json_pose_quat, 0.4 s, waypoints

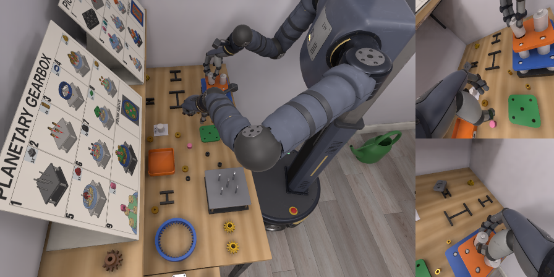R 445 -94 959, 10 30 -95, 70 -70 -15, 20, tips 15 28 124, 24 63 126, 6 64 125, -10 42 56, -22 42 51. L 479 108 925, 0 0 -100, -71 71 0, 40, tips 15 -19 124, 23 -74 125, 7 -73 125, -10 -40 66, -21 -39 60. Base. Camera 399 740 1710, 3 -56 -83, -99 -10 3
{"right": {"position": [0.445, -0.094, 0.959], "rotation": [0.123, -0.916, -0.367, -0.105], "gripper": 0.020, "thumb": [0.015, 0.028, 0.124], "index": [0.024, 0.063, 0.126], "middle": [0.006, 0.064, 0.125], "ring": [-0.010, 0.042, 0.056], "little": [-0.022, 0.042, 0.051]}, "left": {"position": [0.479, 0.108, 0.925], "rotation": [0.001, 0.383, -0.924, -0.002], "gripper": 0.040, "thumb": [0.015, -0.019, 0.124], "index": [0.023, -0.074, 0.125], "middle": [0.007, -0.073, 0.125], "ring": [-0.010, -0.040, 0.066], "little": [-0.021, -0.039, 0.060]}, "base": [0.000, 0.000, 0.000]}

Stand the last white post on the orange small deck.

{"right": {"position": [0.446, -0.094, 0.949], "rotation": [0.102, -0.914, -0.372, -0.128], "gripper": 0.005, "thumb": [0.016, 0.040, 0.121], "index": [0.023, 0.055, 0.123], "middle": [0.006, 0.059, 0.123], "ring": [-0.010, 0.043, 0.056], "little": [-0.021, 0.042, 0.051]}}
